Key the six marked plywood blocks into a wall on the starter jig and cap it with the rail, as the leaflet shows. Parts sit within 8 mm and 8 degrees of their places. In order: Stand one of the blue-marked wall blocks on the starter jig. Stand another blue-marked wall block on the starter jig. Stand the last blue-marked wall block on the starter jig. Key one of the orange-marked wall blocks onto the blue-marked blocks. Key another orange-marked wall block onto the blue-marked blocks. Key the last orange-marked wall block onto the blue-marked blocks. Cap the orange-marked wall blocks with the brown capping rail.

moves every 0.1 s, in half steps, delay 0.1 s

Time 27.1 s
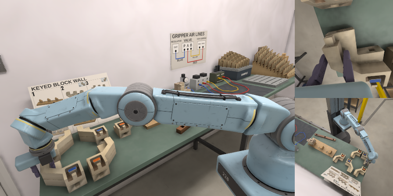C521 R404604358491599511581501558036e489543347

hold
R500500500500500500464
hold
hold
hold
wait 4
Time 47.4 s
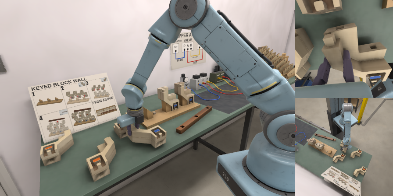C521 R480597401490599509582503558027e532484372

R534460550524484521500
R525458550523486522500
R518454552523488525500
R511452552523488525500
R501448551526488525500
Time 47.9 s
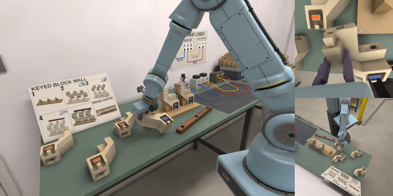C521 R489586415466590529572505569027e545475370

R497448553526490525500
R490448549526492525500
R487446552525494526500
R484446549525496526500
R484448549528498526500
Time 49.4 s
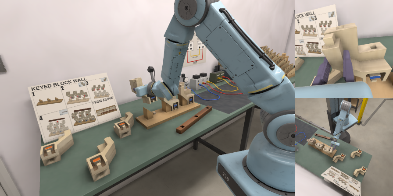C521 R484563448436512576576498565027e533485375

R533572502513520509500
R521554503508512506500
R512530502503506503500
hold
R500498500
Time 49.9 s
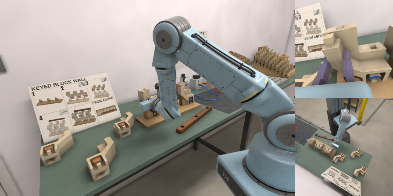C521 R491579449448499585585499552027e518501382

hold
hold
R498500499502500501500
R497502497503500503500e499506507
R497506497
R500508500
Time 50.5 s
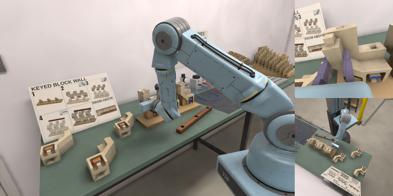C521 R491580449448498586586499552027e518502382

R500510500
R500510500
R500510500
R500514500
R500518503
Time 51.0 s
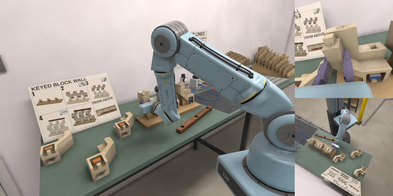C521 R490581449448497585586498552027e517504383

R500500503500500500500
R503496505497502500500
hold
hold
hold
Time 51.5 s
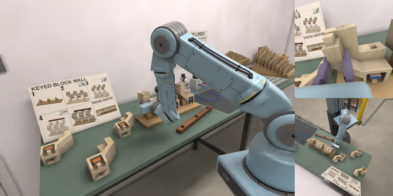C521 R490582449448498586586500552027e517505383

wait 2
R503494500
R503490500
R503486500502500501500
hold
R500500500
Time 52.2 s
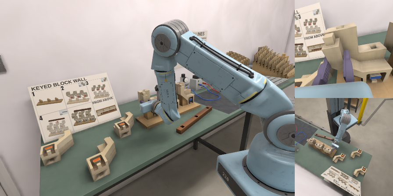C521 R491580449449497586586500551027e517503382

R500508500
R500510500
R498510499
R500510500
R500512500
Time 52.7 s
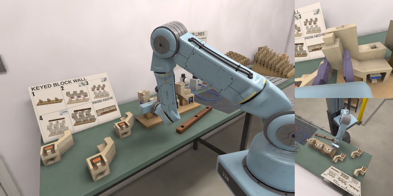C521 R491582449448497586586500552027e516505383

R500510500
R500510500
R500508500
hold
hold
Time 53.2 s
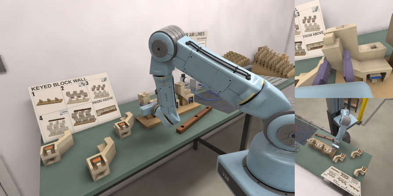C521 R491584449448497586586500552027e515507384

R500500500
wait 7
R500500500500500500513
hold
hold
hold
hold
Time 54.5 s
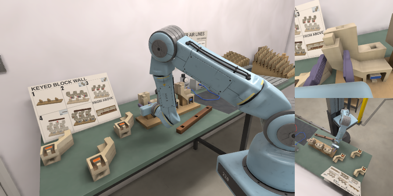C521 R491584449448497586586500552040e515507384

R507502498
R514504496
R523504483
R527502465
R520500462496498499500
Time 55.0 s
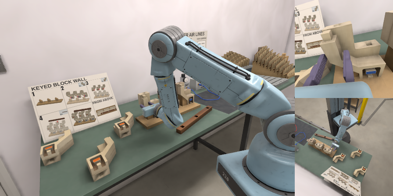C521 R494585446448497586586500552040e515508384

R510500469493496499500
R500504476487494497500e515476495
R488508477478490492500e524466494
R480508477472488489500e530458489
R474512478471486488500
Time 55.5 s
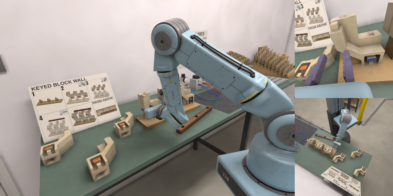C521 R495586438443510582582503557040e517502381

R473514477468486488500
R472514474468486488500
R469514471468486488500
R468514470468486488500
R468512470468488486500
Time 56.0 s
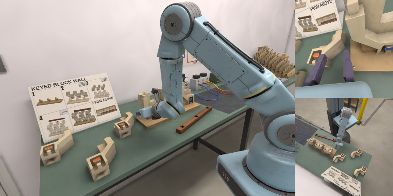C521 R486590431436538567575513565040e524492377

R468510467466488484500
R467510464467490483500
R467510461469492481500
R465508457470494480500
R465506455471496478500
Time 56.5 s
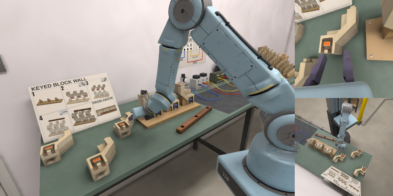C521 R477593421439565545571521567040e530486374

R465506452473498477500
R466506450474500472500
R466502450475502471500
R466500450477502472500
R468502449478502471500
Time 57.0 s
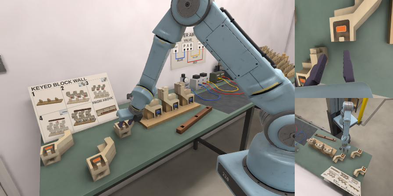C521 R468594408457586526576519562040e531484370

R471502451479504469500e473516485
R471502451480504467500
R469504453480504468500
R471506454482504469500
R474506457483504470500
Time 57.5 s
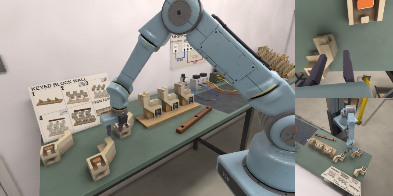C521 R459594395484598509582508557040e524489367

R482510466487504478500
R488514477490502484500
R495510488
hold
R500500500
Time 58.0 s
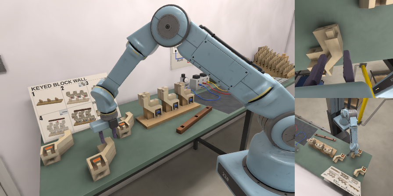C521 R455597388500600501583500555040e516496366

hold
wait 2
R500502500
R500508500
R500512500
R500512500
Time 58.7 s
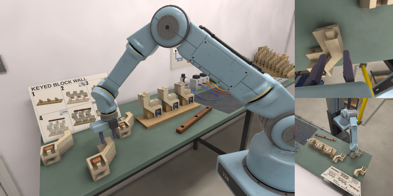C521 R455598388499600501583500555040e516496366

R500510500
R500510500
R500512500
R500512500
R500512500
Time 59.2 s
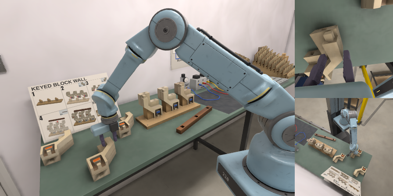C521 R455601388499600501583500555040e515498367

R500512500
R500512500
R500512500499500502496
R497510500
R496508499
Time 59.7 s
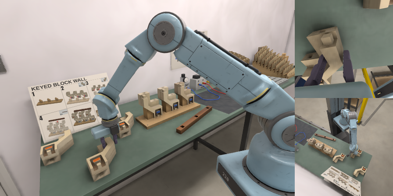C521 R455604388499600500583501555036e513500368

R494506495
R495504496
hold
hold
R500500500500500500464
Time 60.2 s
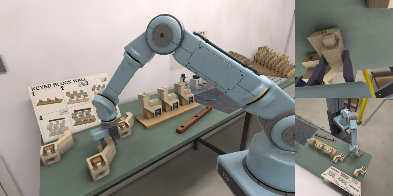C521 R454605388499600500584501555036e512501368

hold
hold
hold
hold
hold
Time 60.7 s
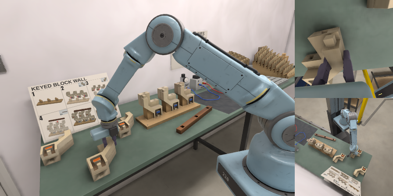C521 R454605388499600500584501555027e512501368

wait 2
R503474503502502501500
R509444508503502503500
R520418520503502508500
R534412534507504514500
R549418547511506518500
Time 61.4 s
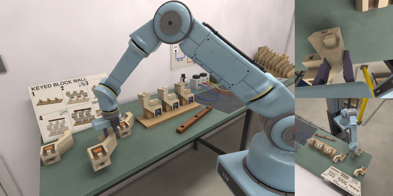C521 R457593391495600504584502554027e518494366

R558430552513506519500
R564442560516508519500e572444490
R568448566519508521500e570450489
R570454565520506523500e570456492
R572458567519506521500
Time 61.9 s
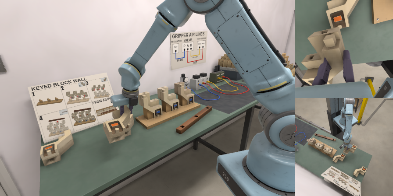C521 R474576407478595520586510549027e538477364

R573460565522504521500
R576462568524504521500
R576464568523504519500
R575466566523504519500
R578464569526506519500
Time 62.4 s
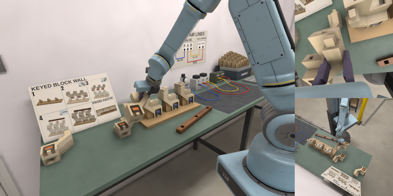C521 R495566425463583541586515548027e555469362

R576466565526504519500
R573466565525502516500
R578466566525504516500
R576466565527504518500
R578466566528502516500
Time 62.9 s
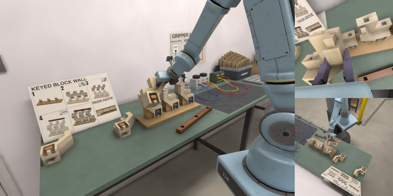C521 R518556446452561564586516549027e569465364

R579466565528502513500
R579466565528502513500
R579468565530502515500
R580468566531502513500
R580468566531502510500
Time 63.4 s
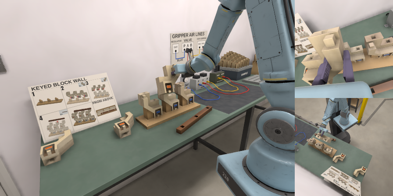C521 R538548461448538577585513552027e574466370

R580470566531502510500
R582474564531502510500
R580478566532502509500
R575486564530502508500e524532570
R566498559526502506500
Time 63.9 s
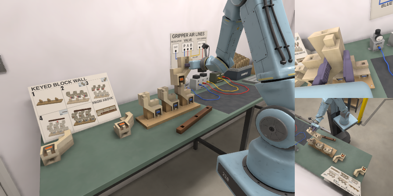C521 R560541479447510584585504553027e577471384

R545512543517502504500
R521522528512500502500
R505516512
R500506503
hold
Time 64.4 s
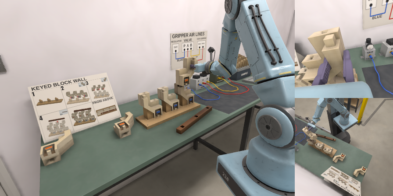C521 R569545487448499585585499552027e581479398

hold
hold
R502500504500502503500
R502502507497502503500
R500506506
R500508503
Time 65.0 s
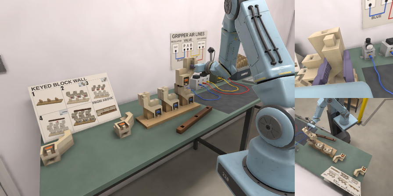C521 R569545488448499586586500552027e581479399

R499510502
R500510500
R500510500
R499510502
R499510502
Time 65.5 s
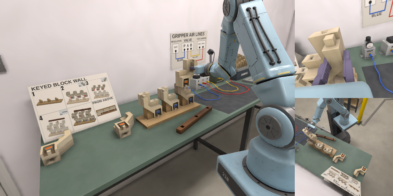C521 R569548489448500586586500552027e581481401

R500510500
R500510500
R500506500502502501500
R500504500
hold
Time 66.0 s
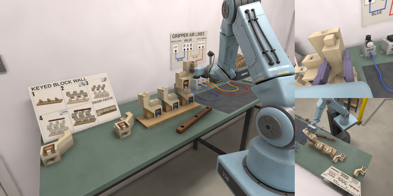C521 R569550489449499586586501551027e581482403

hold
R500500500499500502500
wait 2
R498498499502500501500
R500500500500500500515
R500500500500500500500
hold
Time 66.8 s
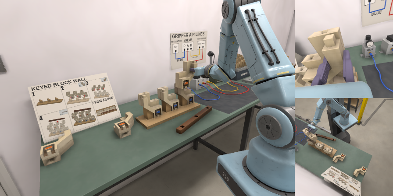C521 R569550489449499586586501551033e581482403

hold
R502502501
R505504504501500498500
R510504506
R516502503
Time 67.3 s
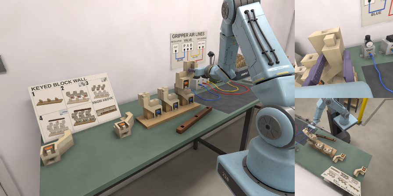C521 R570551489449499586586500551042e581483404

R521500491
R525500471
R527498460498500499500
R520500462496500499500
R503504466491500498500
